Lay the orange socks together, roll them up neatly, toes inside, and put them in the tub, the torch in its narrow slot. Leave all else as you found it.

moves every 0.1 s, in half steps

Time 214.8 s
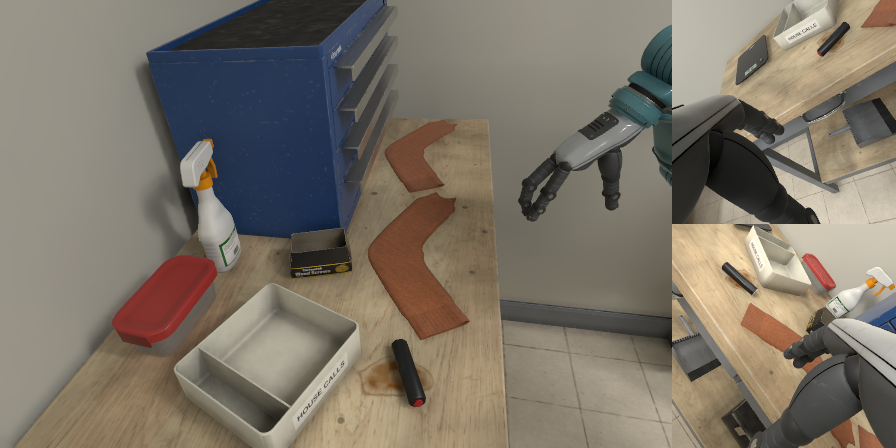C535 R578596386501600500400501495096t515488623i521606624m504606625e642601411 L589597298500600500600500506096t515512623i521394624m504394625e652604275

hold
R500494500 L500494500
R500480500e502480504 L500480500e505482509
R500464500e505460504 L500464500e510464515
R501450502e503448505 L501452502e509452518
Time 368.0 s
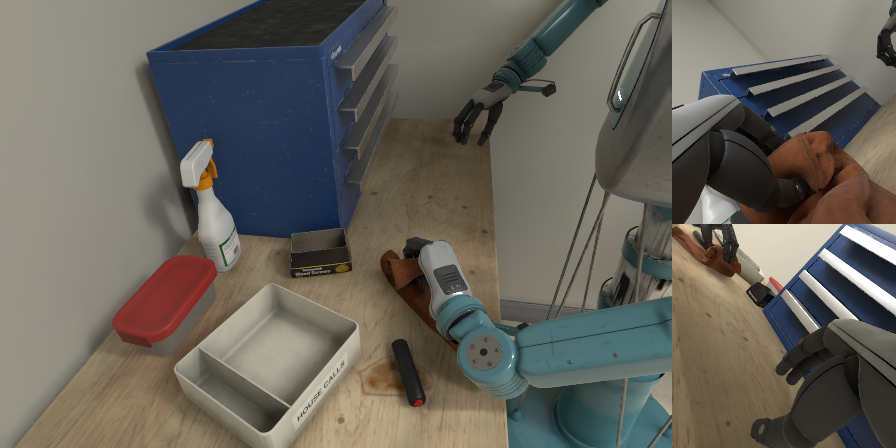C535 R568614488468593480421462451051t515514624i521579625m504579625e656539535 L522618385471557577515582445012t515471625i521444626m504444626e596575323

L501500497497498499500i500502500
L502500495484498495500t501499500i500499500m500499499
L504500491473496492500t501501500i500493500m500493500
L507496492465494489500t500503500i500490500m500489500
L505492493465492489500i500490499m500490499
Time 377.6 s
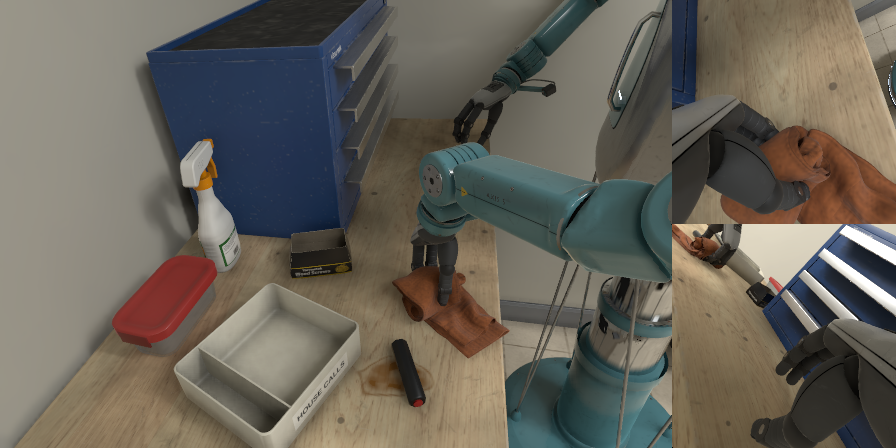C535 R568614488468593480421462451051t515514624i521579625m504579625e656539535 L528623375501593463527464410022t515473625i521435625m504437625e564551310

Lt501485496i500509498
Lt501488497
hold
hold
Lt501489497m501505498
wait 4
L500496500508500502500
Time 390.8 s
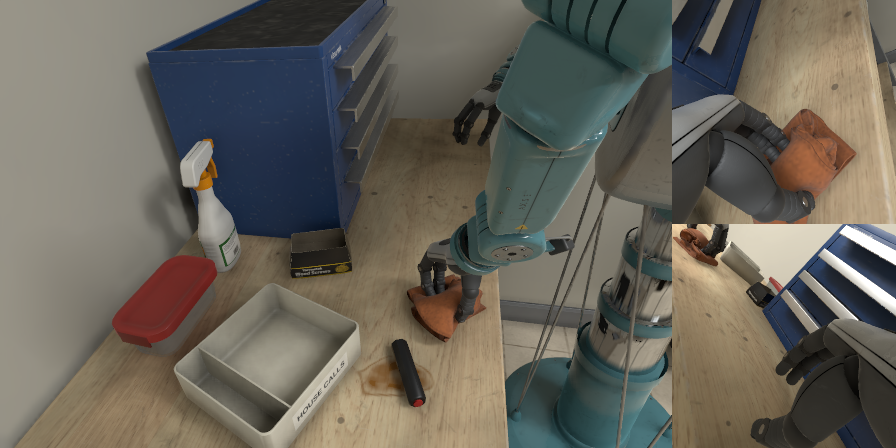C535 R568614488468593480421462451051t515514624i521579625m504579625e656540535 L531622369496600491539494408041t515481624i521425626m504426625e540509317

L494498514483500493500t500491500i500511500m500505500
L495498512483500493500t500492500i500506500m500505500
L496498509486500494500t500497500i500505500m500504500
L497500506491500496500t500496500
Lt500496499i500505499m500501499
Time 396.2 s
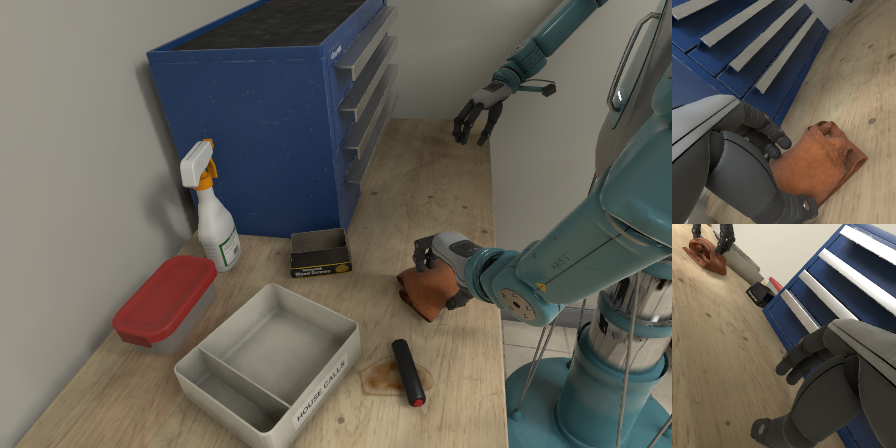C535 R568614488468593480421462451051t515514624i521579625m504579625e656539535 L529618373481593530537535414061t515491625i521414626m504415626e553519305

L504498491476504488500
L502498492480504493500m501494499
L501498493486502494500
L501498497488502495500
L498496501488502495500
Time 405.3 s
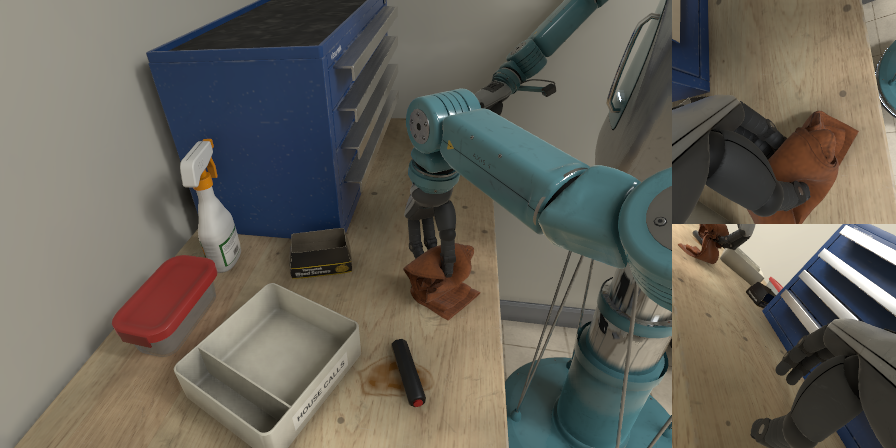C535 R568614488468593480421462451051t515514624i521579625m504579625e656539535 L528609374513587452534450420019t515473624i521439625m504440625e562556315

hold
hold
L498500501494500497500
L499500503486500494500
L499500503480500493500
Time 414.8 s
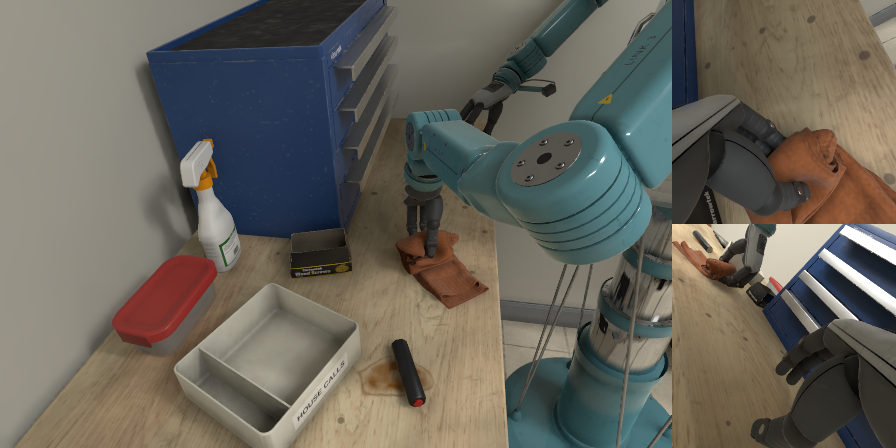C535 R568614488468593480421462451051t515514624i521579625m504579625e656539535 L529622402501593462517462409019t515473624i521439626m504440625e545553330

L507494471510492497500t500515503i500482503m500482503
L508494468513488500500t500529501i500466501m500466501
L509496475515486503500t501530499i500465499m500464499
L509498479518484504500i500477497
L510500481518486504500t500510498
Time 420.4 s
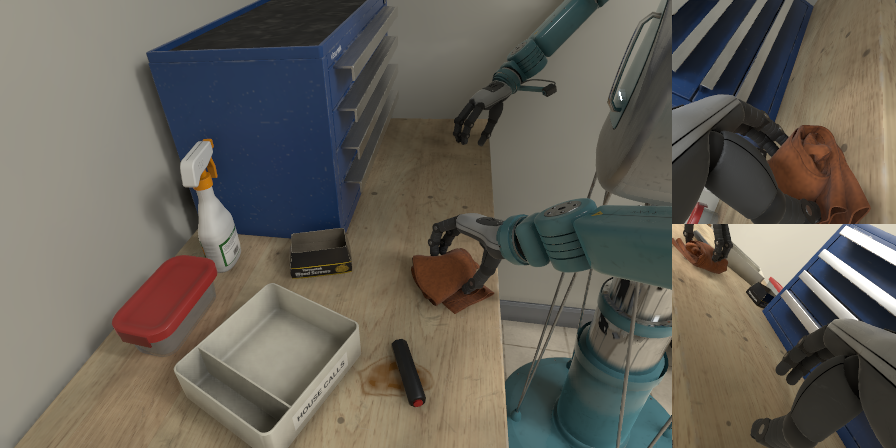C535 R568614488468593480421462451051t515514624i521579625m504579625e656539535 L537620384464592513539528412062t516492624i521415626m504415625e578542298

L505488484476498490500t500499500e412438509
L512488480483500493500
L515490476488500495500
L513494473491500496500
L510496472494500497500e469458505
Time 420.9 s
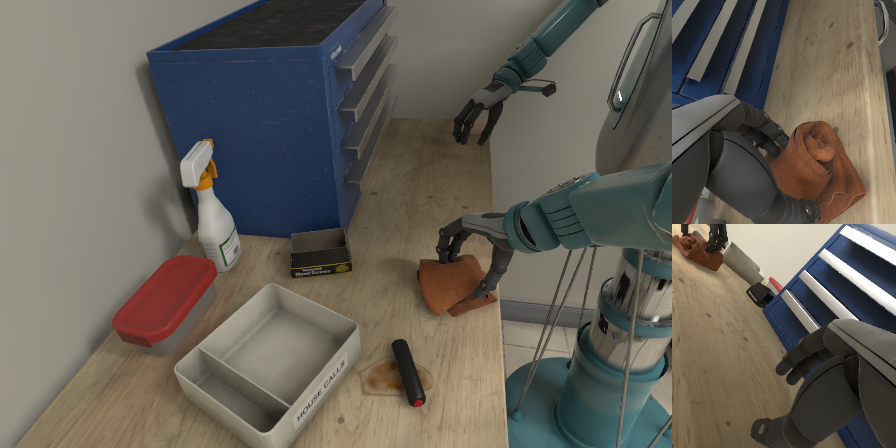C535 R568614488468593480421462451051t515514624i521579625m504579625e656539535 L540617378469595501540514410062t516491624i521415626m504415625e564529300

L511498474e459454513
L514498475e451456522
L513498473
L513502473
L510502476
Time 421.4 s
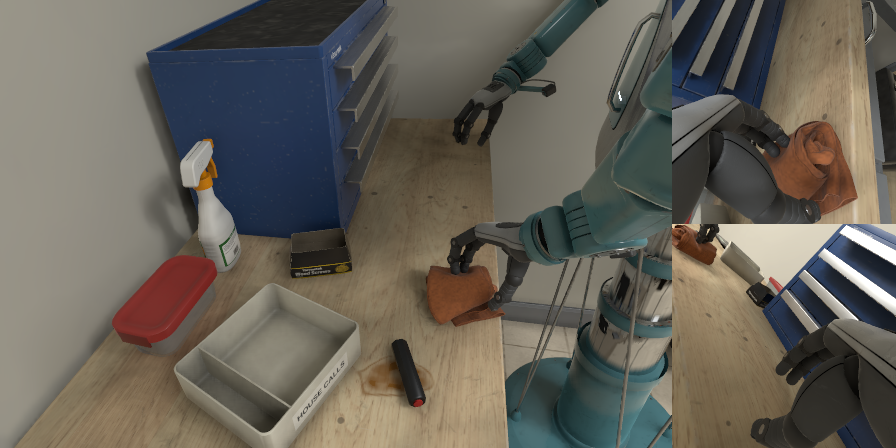C535 R568614488468593480421462451051t515514624i521579625m504579625e656539535 L543617371469595501540514409062t516491624i521415626m504415625e553518305

L510502476
L507502483e490490507
L502500492e498496501
hold
hold
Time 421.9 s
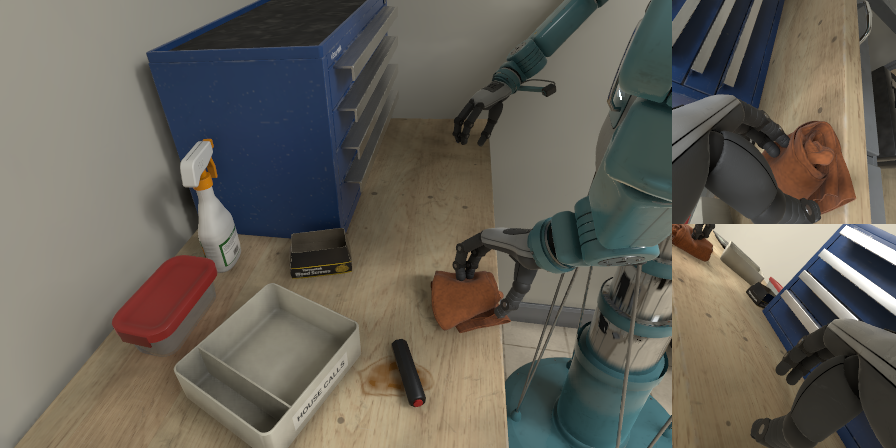C535 R568614488468593480421462451051t515514624i521579625m504579625e656539534 L544617368469595501540513409062t516491624i521415626m504415625e550516307

hold
hold
L500498500499502498500t500501500m500499500
Re498500501 L498482501491508491500t500506500i500494500m500493500e460460535
L494468501483512484500t500512500i500489500m500488500e438424563
L487464505477516483500t500512500i500488500m500488500
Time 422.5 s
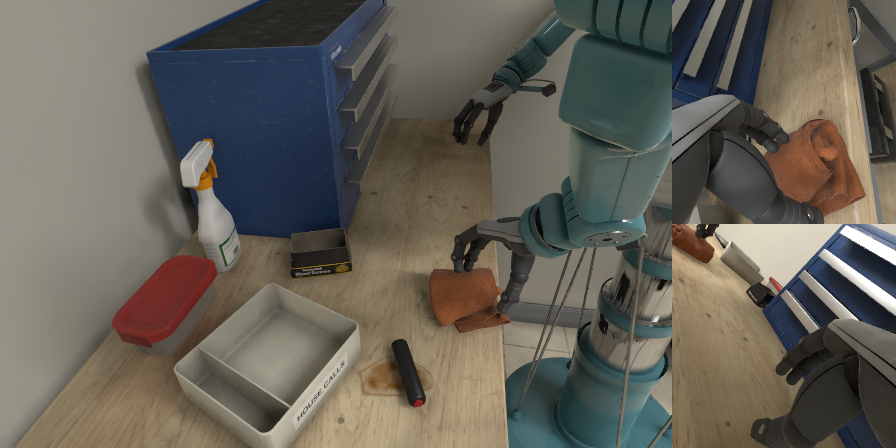C535 R568614488468593480421462451051t515514624i521579625m504579625e656539535 L543613368476597495535503406078t515499625i521406626m504406625e543508314

L488470511476518481500
L489484522474518482500
L487498532474518482500e448460603
L487512534475518484500
L486520533474518485500
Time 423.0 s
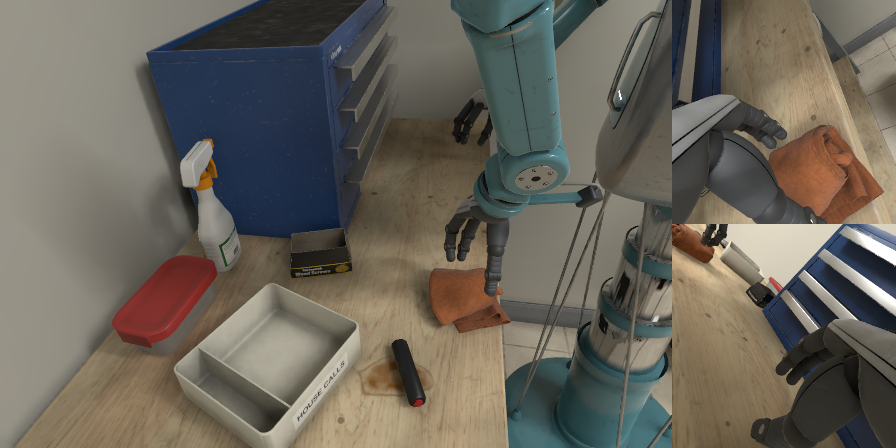C535 R568614488468593480421462451051t515514624i521579625m504579625e656539535 L541612374489596475518477404089t515505624i521401626m504402625e530494338

L490526524472514486500e470498605
L492526518473512487500e479504593
L493526508479510491500e487508577
L493522504483508493500e492510561
L496514502489504497500e496508531
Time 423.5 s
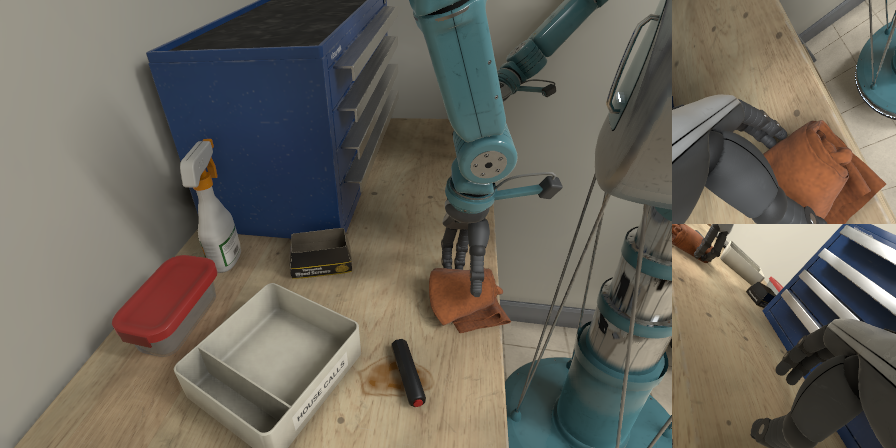C535 R568614488468593480421462451051t515514624i521579625m504579625e656539535 L539618377494590457506457410089t515505624i521401626m504401625e525495362

hold
hold
L499498498500500500500
hold
hold
L498504496501500497500t500494500i500504500m500506500
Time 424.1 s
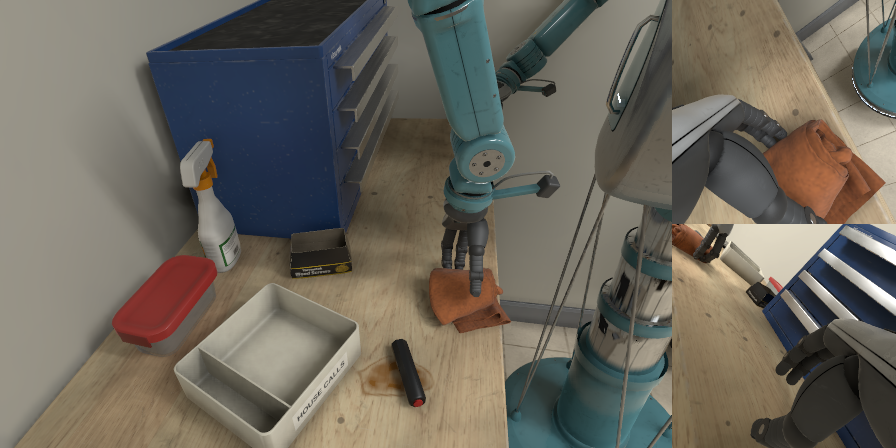C535 R568614488468593480421462451051t515514624i521579625m504579625e656539535 L539618377494590456506456410089t515505624i521401626m504401625e525496363

L496508493502498495500t500488500i500510500m500511500
L496510493502498495500t500488500i500510500m500512500e499510480
L497508495500498496500t500489500i500509499m500512500e498510476
L499506494500496496500t500488500i500510500m500512500e501510468
L499506494502496495500t499490500i500511500m500510500e503512462
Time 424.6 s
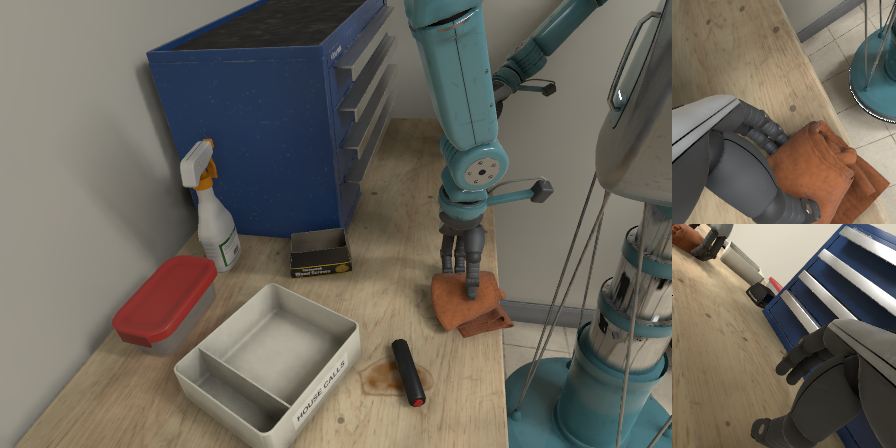C535 R568614488468593480422462451051t515514624i521579625m504579625e656539535 L538620375499590456506456410057t516489625i521415625m504418625e524498358

L498504496504498495500t500497500i500505500m500505500e504510461
L499502498509500500500t500498500i500505500m500503500e506510460
L499502498517500502500t500501500i500501500m500501500e512514437
L496498500522498504500t500496499i500504499m500502499e522520409
L494498501527496504500t500493499i500505499m500503499e531524397
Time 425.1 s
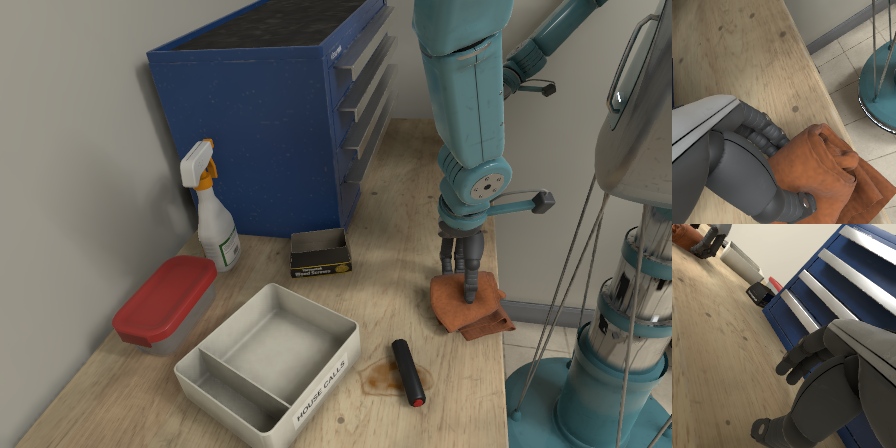C535 R568614488468593480421462451051t515514624i521579625m504579625e656539535 L538620375500594467507467406045t515484624i521423625m504424625e527501343

L493498499528496505500
L493498499528498505500t500495500i500503500m500503500
L494496501528498505500i500503500m500503500
L493498499528496505500t500499500i500502500
L496500500528496505500
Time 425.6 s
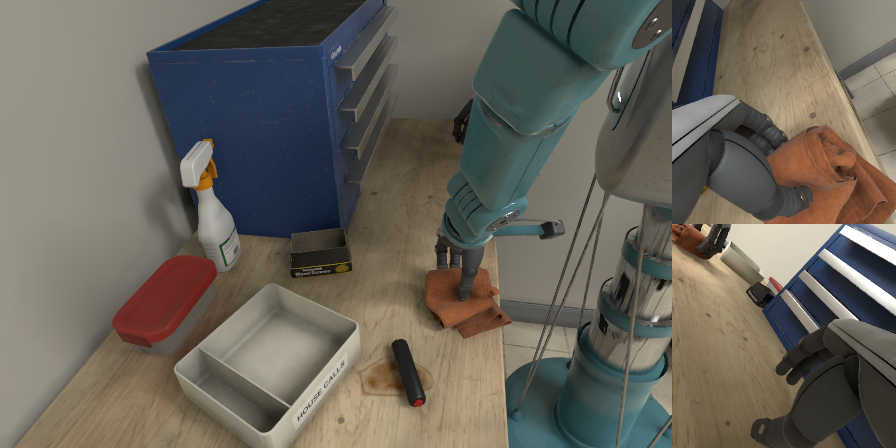C535 R568614488468593480421462451051t515514624i521579625m504579625e656539535 L536620376496600491511491401034t516478624i521429625m504428625e539510318

L496500500525496505500m500502500
L495500498518498504500t500501500
hold
hold
hold
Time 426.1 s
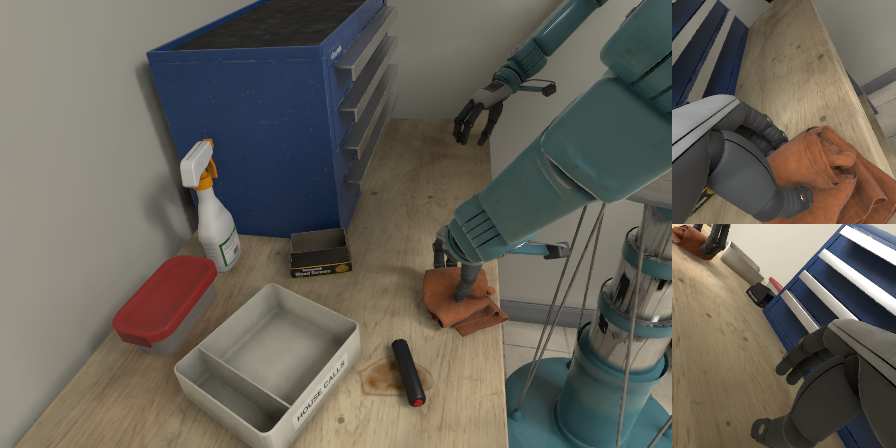C535 R568614488468593480421462451051t515514624i521579625m504579625e656539535 L535620376494600504512505401034t516479624i521429625m504430625e549517308

Le496496505
Li500499500
Le492494506
Le490492507
Lt499501500e489490508
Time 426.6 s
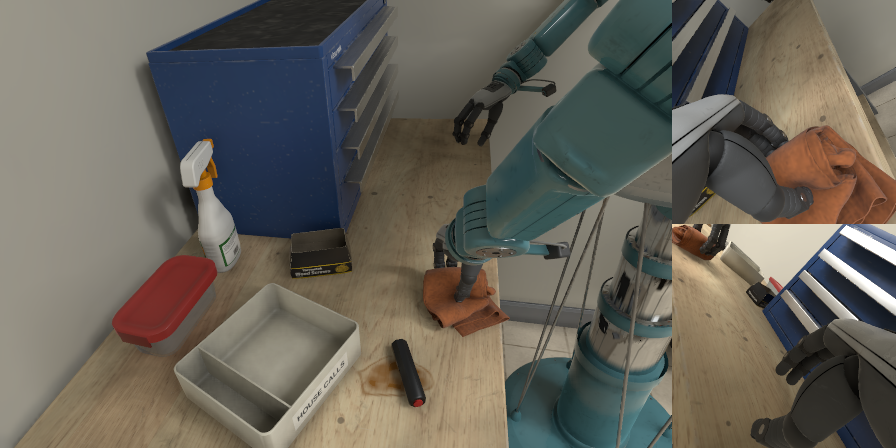C535 R568614488468593480421462451051t515514624i521579625m504579625e656539535 L535620376494600504512504401035t516479624i521428625m504430625e547516309

Le486488512
L499498498e486488512
L494496492505498502500
L496500497513498502500e597574432
L499504503515498503500e613594435
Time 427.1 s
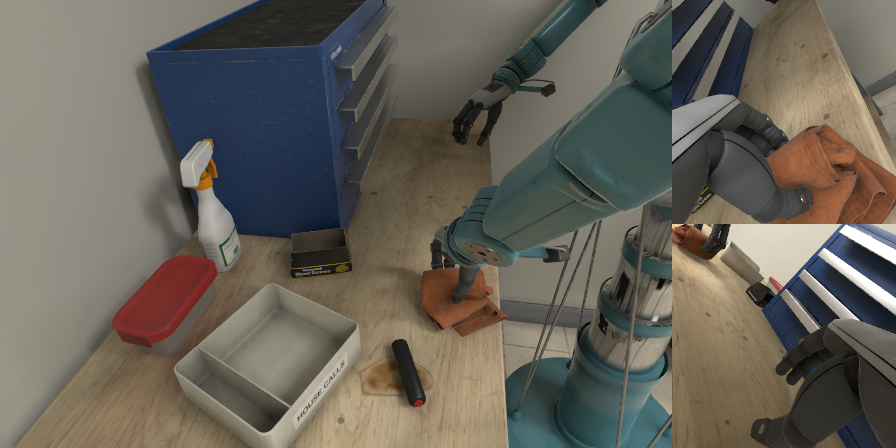C535 R568614488468593480422462451051t515514624i521579625m504579625e656539535 L534620375493599507513508401036t515480624i521428625m504430625e555520304

L500502509521498505500e612598458
L497500504523496506500
L495502498526496506500
L493502499526496506500
L496502500522496507500
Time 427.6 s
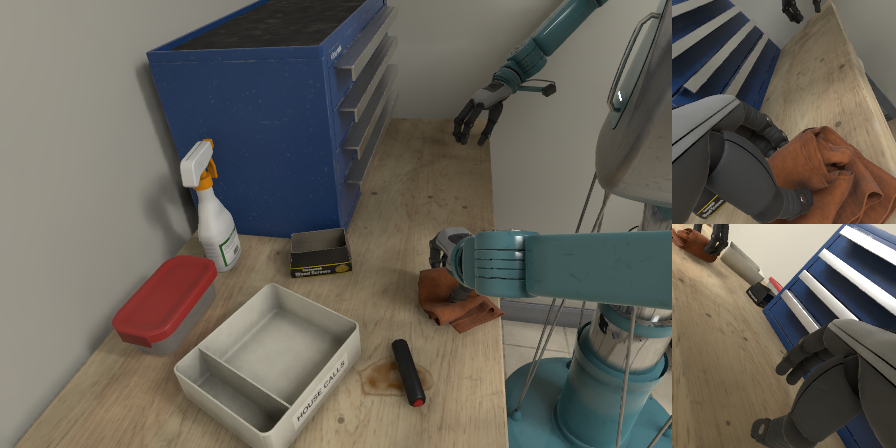C535 R568614488468593480421462451051t515514624i521579625m504579625e656539535 L533620377488595527515529405036t515480624i521428625m504430625e583544298

hold
hold
L498502501502500499500
hold
hold
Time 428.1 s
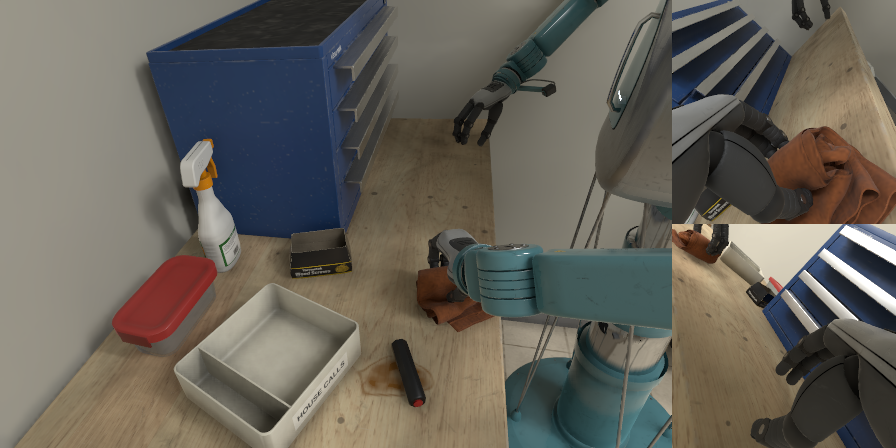C535 R568614488468593480421462451051t515514624i521579625m504579625e656539535 L533620377486594533515534407036t515480624i521428625m504430625e587549300

hold
hold
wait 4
L500498491483498498500m500499501
L502494483470498495500t500504501i500495501m500494501
L501492486469498494500t500513501i500487501m500485501e397392489
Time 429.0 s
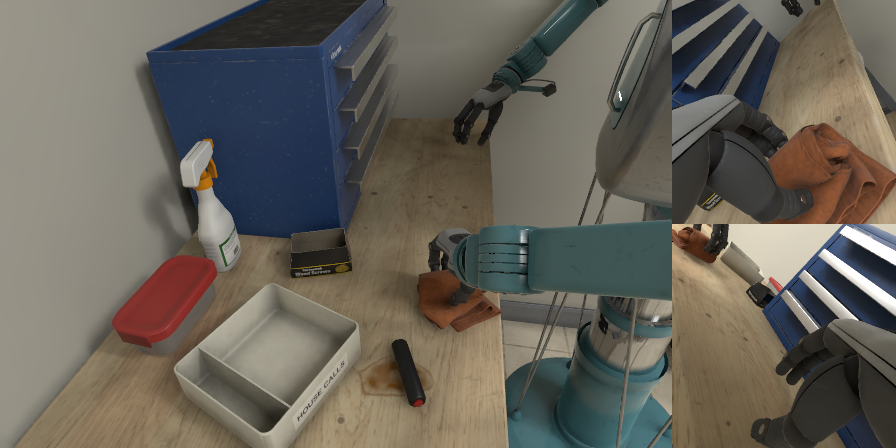C535 R568614488468593480421462451051t515514624i521579625m504579625e656539535 L533619375488597519517521404041t515482624i521425625m504426626e579539297

L501492488475498495500t500517500i500482500m500481500e406408507
L502492492478500496500t500514500i500486500m500485500e422426515
L506492494483502498500m500492499e456458512
L503494494487500498500e497492499
L502496490492500498500e515508494
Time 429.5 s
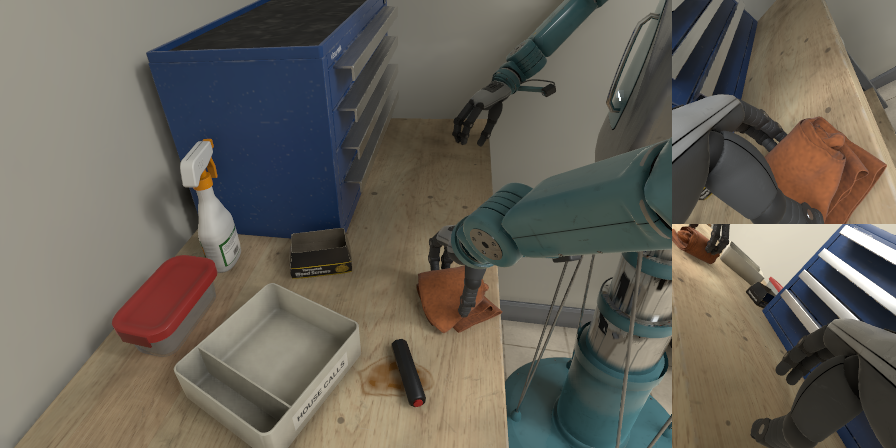C535 R568614488468593480421462451051t515514624i521579625m504579625e656539535 L534618372490599503517505402074t515498625i521408626m504409625e564524299

hold
L499500498
hold
hold
hold
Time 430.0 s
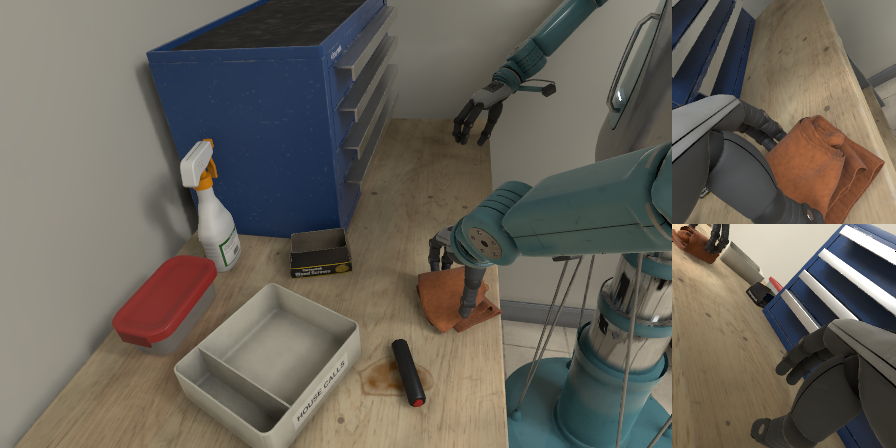C535 R568614488468593480421462451051t515514624i521579625m504579625e656539535 L534618371491600503517504401075t515498625i521408626m504408625e565524298

L506502499503488501500e544530488
L512504498508476502500e586560479
L517506502514474504500e602572484
L514508501514476506500e601566494
L512508505517476507500e593558505
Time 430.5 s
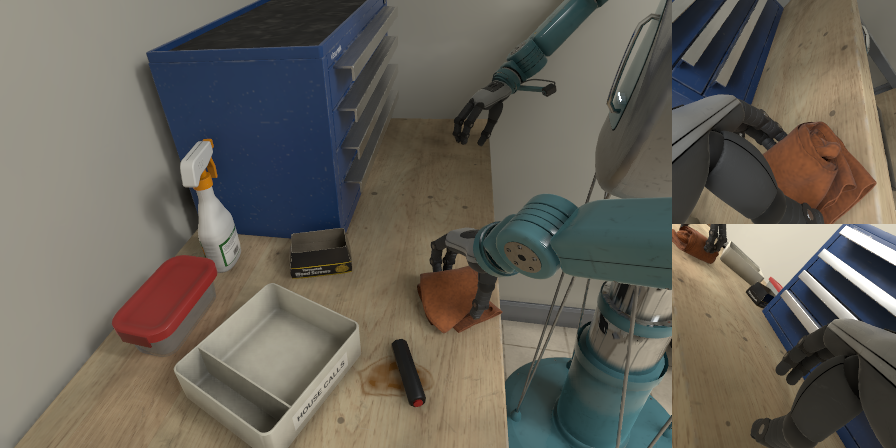C535 R568614488468593480421462451051t515514624i521579625m504579625e656539535 L536619372487599510535514407075t515498625i521408626m504408625e584537295

L512512505520478507500e585550511
L512512505521480509500e573542513
L511510508519482510500e554528512
L507508505513488507500e529514507
hold
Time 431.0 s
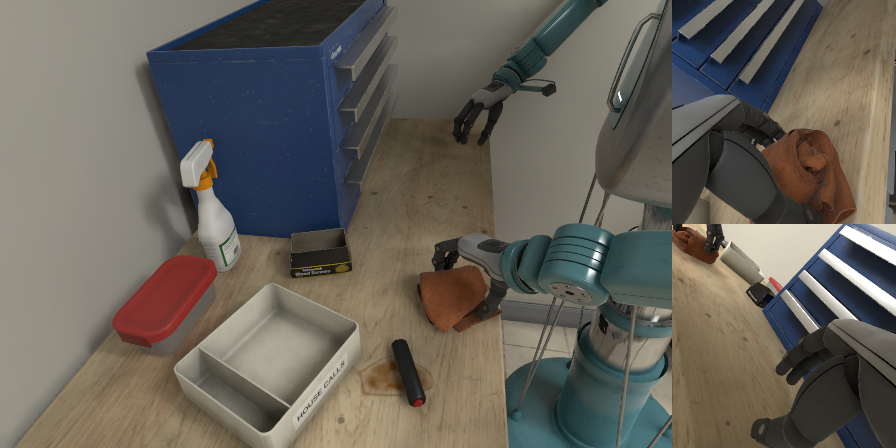C535 R568614488468593480421462451051t515514624i521579625m504579625e656539535 L539621374478595522546530417075t515498625i521408626m504408625e600546297

hold
hold
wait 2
L503498501509502504500t500496500i500504500m500506501
L502500492514500509500t500490500i500510500m500511501e369410475
L499504482515498510500t500489500i500510500m500512500
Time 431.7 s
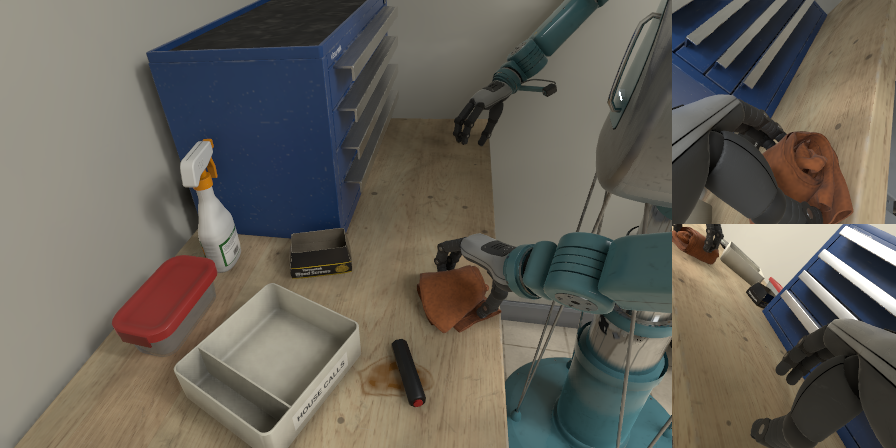C535 R568614488468593480421462451051t515514624i521579625m504579625e656539535 L539621373475593526545535418066t515494625i521413626m504414626e586537295

L505500484522500511500t500490500i500510500m500512500
L511498483529502516500t500491500i500505500m500506500e448488510
L512498480533502519500t500498500i500505500m500505500e472510511
L509502479535500520500t500497500i500505500e492530511
L509502484535500520500t500501499i500502499e507542512
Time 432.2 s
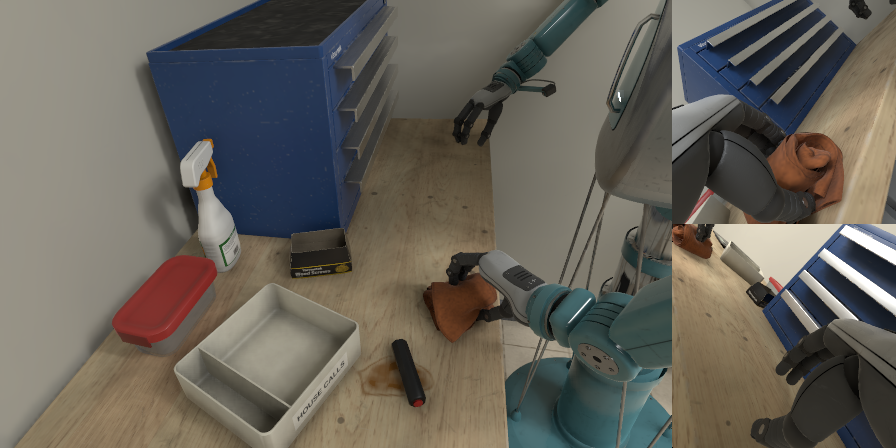C535 R568614488468593480421462451051t515514624i521579625m504579625e656539535 L540621369464579549538560430044t515483625i521424626m504425626e574534297

L510502488533500519500t500495499i500504499m500503499e516548514
L505500493525500514500t501494499i500505499m500504499e516540512
L504500498513500507500e508522507
L500500500m500503500
hold
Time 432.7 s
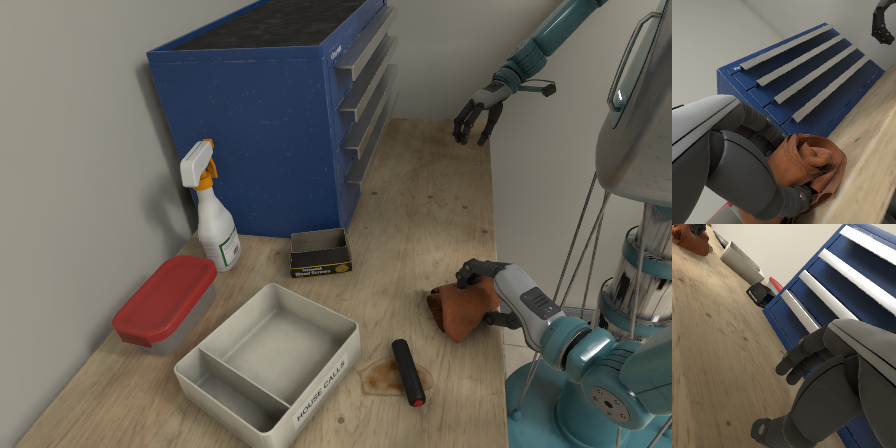C535 R568614488468593480421462451051t515514624i521579625m504579625e656539535 L542620368457566562531575442033t516477624i521429625m504429625e577542299

Lt500500501m500502500
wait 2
L499498498499500498500m500501500
L501490493487500493500t500503501i500497502m500498501e472464495
L503482485476500485500t499515502i500485503m500485502e441430495
L508484482468500483500t500526500i500475501m500478501e423416505
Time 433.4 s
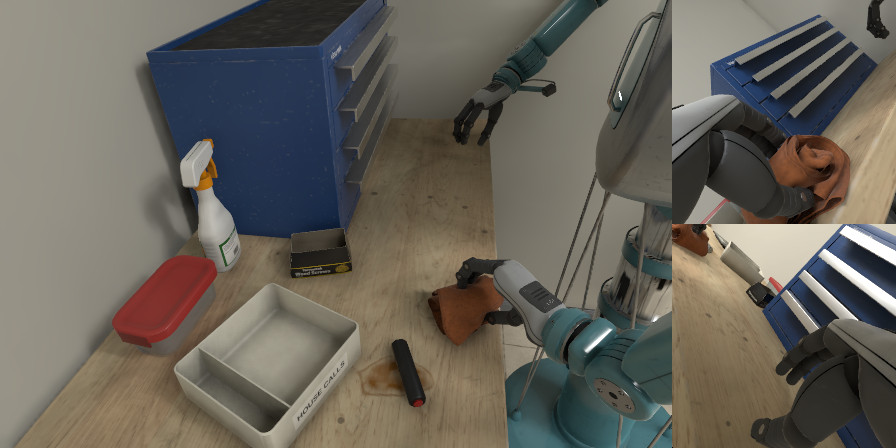C535 R568614488468593480422462451051t515514624i521579625m504579625e656539535 L542619366460573556535568436043t515483626i521424627m504426626e571534298

L512488480467500481500t500525499i500475499m500475500e419422518
L511488483467500481500i500484498m500481498
L507484487467500481500
Re500498500 L503468501468504483500e418416555
L496452514469508485500e420406568
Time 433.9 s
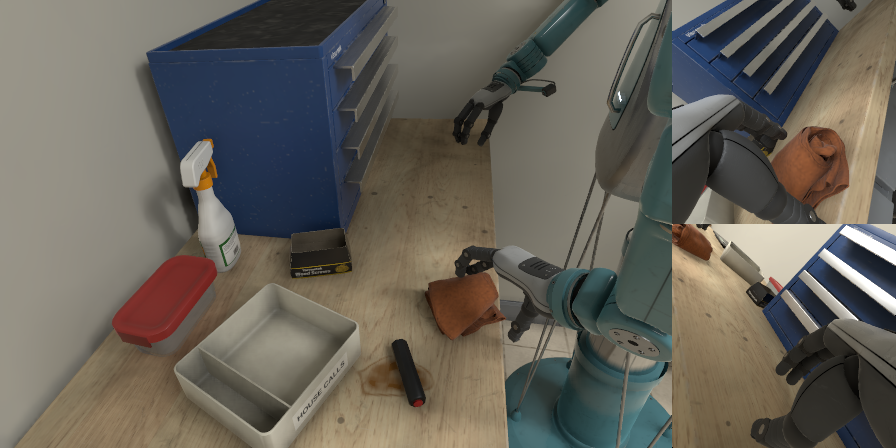C535 R568614488468593480421462451051t515514624i521579625m504579625e656539535 L545614362474591531543540419092t515507624i521401626m504399625e550514307

L492446523470512487500e433402574
L494452523473512487500e450414572
L497470515485508492500e471448547
hold
hold
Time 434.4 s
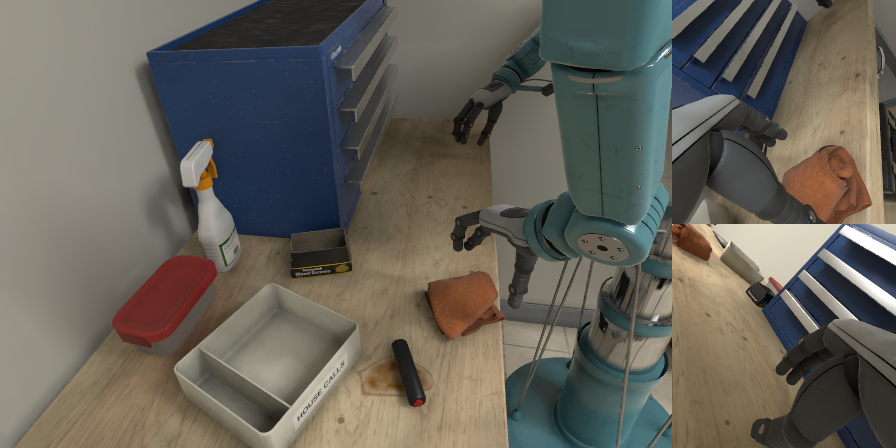C535 R568614488468593480421462451051t515514624i521579625m504579625e656539534 L544605365484597516539521411092t515507624i521402627m504398625e539497321

hold
hold
L493498508491502496500
L489496513482504492500
L484492520476506490500
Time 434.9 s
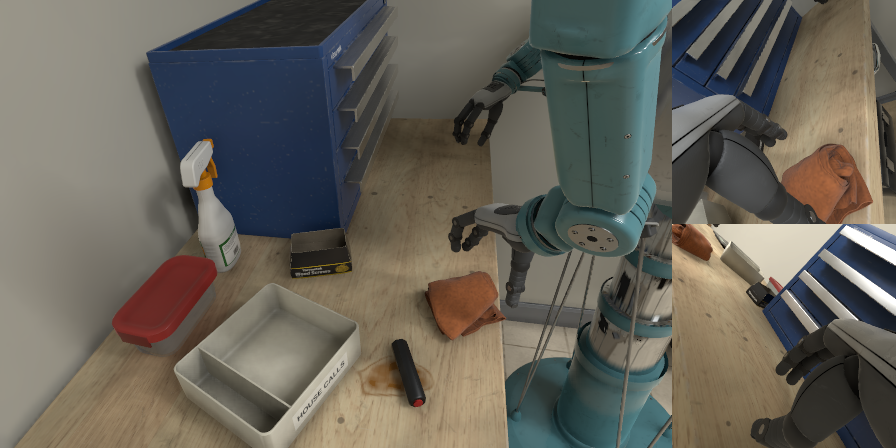C535 R568614488468593480421462451051t515514624i521579625m504579625e656539534 L543605366487599510539515409093t515507624i521401626m504398625e537494324

L482492521473508487500
L481492524470508487500
L481492524468508487500
L483494523470508487500e484460581
L483494523470508487500e492466574
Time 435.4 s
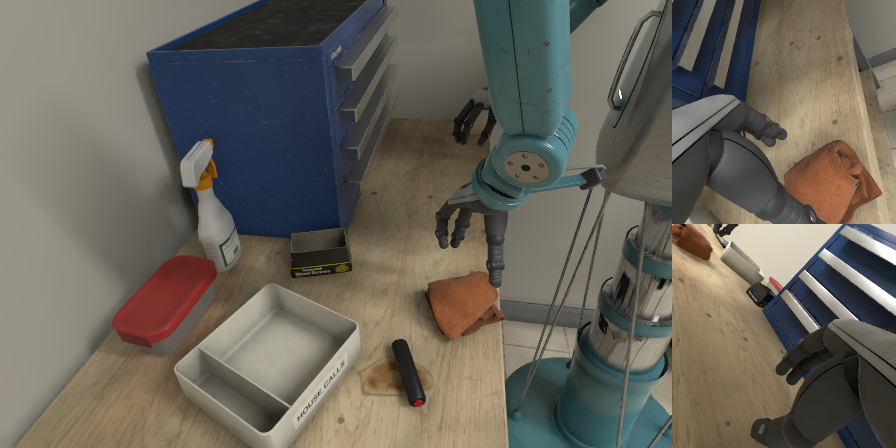C535 R568614488468593480422462451051t515514624i521579625m504579625e656539534 L539603371498599484532486406093t515507624i521401626m504398625e532483343

L484494520474506489500e495472566
L487494518479504491500e495478559
L494498510487502493500
hold
hold
